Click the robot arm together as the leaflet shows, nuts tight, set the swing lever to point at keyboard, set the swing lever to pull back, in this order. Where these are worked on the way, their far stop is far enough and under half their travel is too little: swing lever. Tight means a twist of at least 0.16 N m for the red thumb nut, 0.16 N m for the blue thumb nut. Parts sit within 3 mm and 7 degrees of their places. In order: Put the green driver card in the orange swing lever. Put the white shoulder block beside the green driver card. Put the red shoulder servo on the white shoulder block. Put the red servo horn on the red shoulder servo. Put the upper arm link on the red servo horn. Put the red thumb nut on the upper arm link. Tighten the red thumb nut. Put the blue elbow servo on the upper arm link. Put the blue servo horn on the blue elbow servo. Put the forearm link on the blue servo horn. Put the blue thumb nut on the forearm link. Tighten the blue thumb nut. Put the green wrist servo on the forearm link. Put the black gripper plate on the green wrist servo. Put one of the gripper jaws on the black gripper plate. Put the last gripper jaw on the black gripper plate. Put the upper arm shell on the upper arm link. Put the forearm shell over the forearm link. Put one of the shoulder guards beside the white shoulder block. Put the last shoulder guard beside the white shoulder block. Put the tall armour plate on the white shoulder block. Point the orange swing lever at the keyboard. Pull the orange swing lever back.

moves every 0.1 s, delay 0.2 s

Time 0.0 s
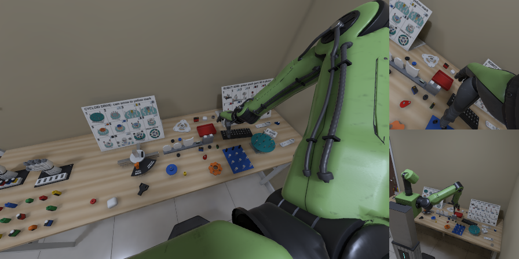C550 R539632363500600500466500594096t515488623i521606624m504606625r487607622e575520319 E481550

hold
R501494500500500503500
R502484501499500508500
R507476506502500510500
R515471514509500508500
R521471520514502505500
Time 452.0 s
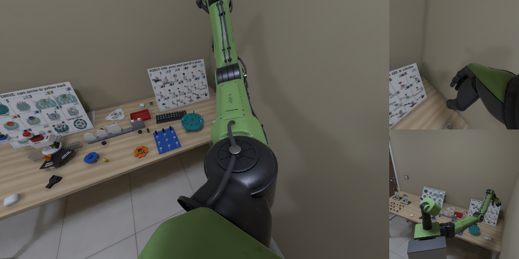C550 R530559434487598514572500569033t515523625i524571626m506571626r490540566e530557353 E442550

hold
B500500500
R500498500
R500497500
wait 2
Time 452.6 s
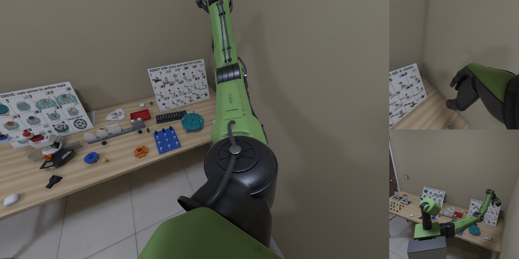C550 R530558435487598514572499570033t515523625i524571626m506571626r490540566e530557353 E442550

hold
R504508510505501496500t500499500m500501500
R508516520509501491500t500495500i500505500m500506500
R511522526512501488500
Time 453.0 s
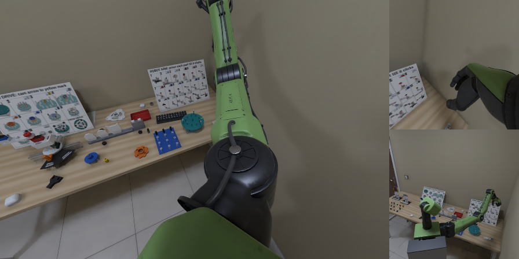C550 R530559435487598515572499569033t515523625i524571626m506571626r490540566e530558353 E442550

R511522527514500488500
R510522527514498488500
R508520525514495488500
R506520522514493488500
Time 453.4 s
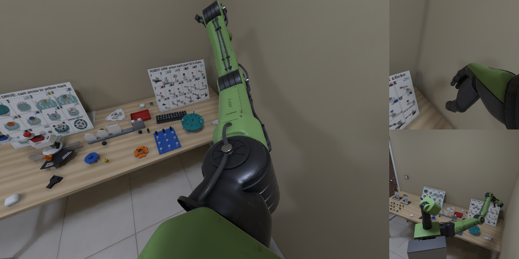C550 R535568446504595532570475567043t515518625i524576626m506577626r490540566e536565351 E442550

R504521520513492488500
R501522519512490489500
R499523516511488490500
R496524513509486491500
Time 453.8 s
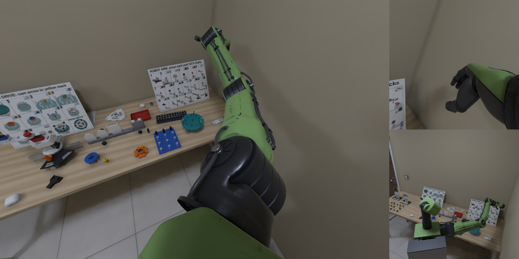C550 R538576456515585550557451566044t515518625i524576626m506577626r490540566e543570348 E442550

R494525510507485492500
R492528506505484493500
R491530503504483494500
R490532499502482495500
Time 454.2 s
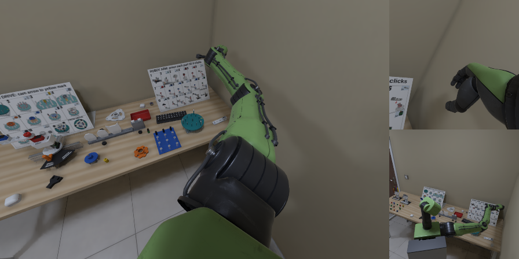C550 R536587462514577563536437569044t515518625i524576626m506577626r490540566e550572345 E442550

R490533495499482495500
R490535492497482496500
R490538489495482497500
R492539485493482498500
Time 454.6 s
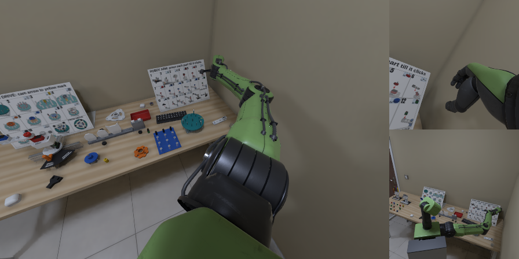C550 R532600461503575566512434574044t515518625i524576626m506577626r490540566e556572343 E442550

R494540481492483498500
R496539478490484498500
R498539475489485499500
R499537472488485499500
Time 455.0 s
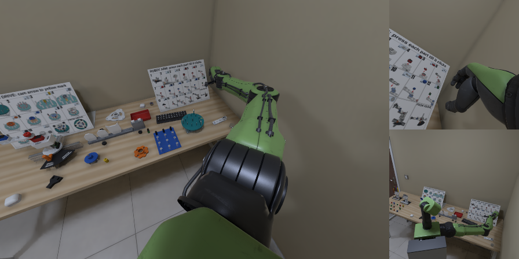C550 R528616454490581558490442581044t515518625i524576626m506577626r490540566e560570341 E442550

R502536470487486499500
R504536467486487499500
R506534465485488499500
R508531464484489499500
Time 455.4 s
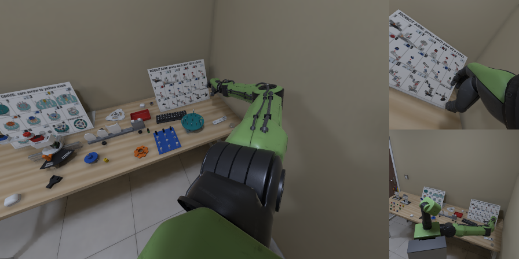C550 R528632442481590540472456586044t515518625i524576626m506577626r490540566e564568339 E442550

R509530462483490499500
R511528462483491499500
R512525461483492499500
R513521463484493499500
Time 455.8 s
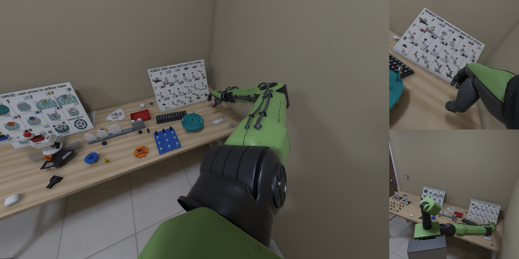C550 R531646426478596515458477588044t515518625i524576626m506577626r490540566e565566339 E442550

R512517467485494499500
R511513473488496499500
R508508480491498499500
R504504489495499499500
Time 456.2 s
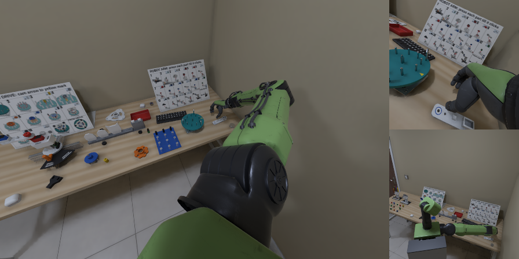C550 R536655411479597492450496586044t515518625i524576626m506577626r490540566e566564339 E442550

hold
hold
hold
hold
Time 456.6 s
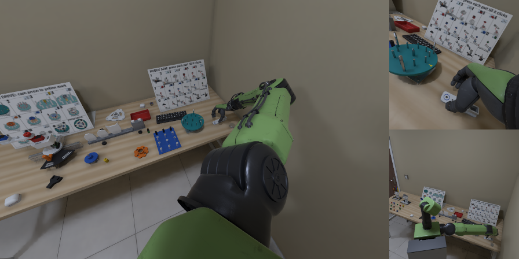C550 R538657406480597486448502586044t515518625i524576626m506577626r490540566e566563339 E442550

R500505499502500498500
R500510499505500495500
R499513499506501492500
R498513499507502491500
R498513498508502489500
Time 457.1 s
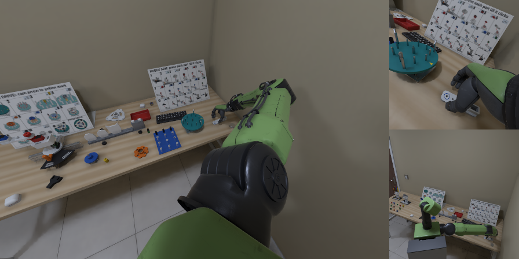C550 R538659406485598490449501586044t515518625i524576626m506577626r490540566e566564338 E442550

R498512498508501489500
R499507498506501493500
hold
hold
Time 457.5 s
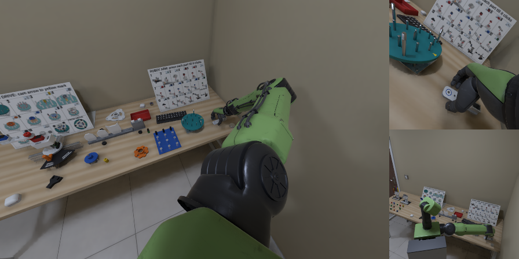C550 R538664406499600501451499587044t515517625i524576626m506577626r490540566e566563339 E442550

R500502500t500499500
Rt500507500i500494500m500494500
Rt500506500
Ri500493500m500494500
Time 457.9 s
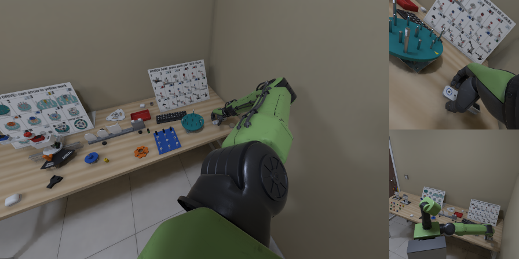C550 R538664406500600502451498587044t515518624i524576626m506576626r490540566e566563339 E442550

Rt500506500i500493500m500494500
Rt500506500i500493500m500494500
Rt500507500i500493500m500494500
Rt500508499i500493499m500494499
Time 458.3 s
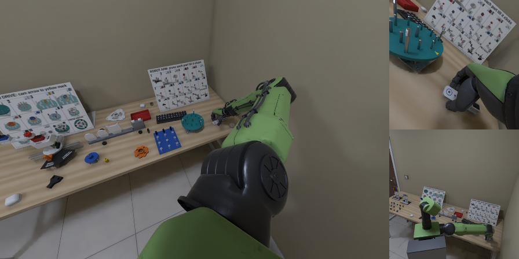C550 R538664406500600502451499587033t515520625i524567626m506568626r490540566e566563339 E442550

Rt500510499i500493499m500494499
Rt501506499i499497500m500499500
Rt501511498i499497499m500498499r500500499
Rt501516497i499495498m500497498r500500497
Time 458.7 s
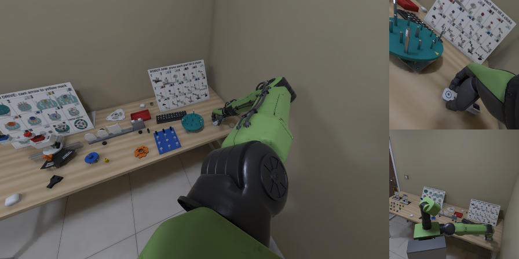C550 R538664407500600502451499587027t515520625i524561626m506563626r490540566e566563339 E442550

Rt501518497i499494498m500495498
Rr500500497
Rt501517496i499493498r500500497
hold
Rr500500497
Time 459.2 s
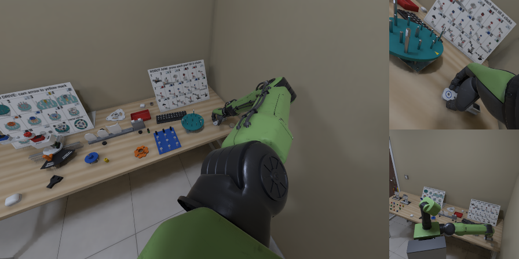C550 R538664406500600502451499587026t514521625i524561626m506562625r490540562e566563339 E442550

hold
R501499501497499504500r500501497
R501492502493498510500
R502484504490498514500
R503477502489498516500t502516497r500501498
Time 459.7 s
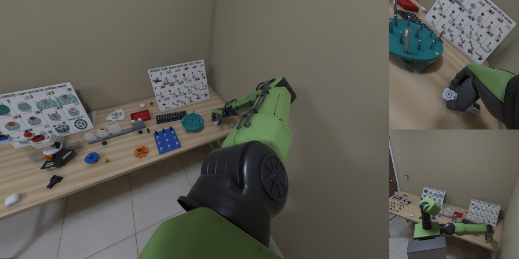C550 R538664406497600499450500587025t514522625i525561626m507563625r490541558e566563339 E442550

R498472501490495515500
R491468500493490512500
R483469501497486507500
R478474500500483502500
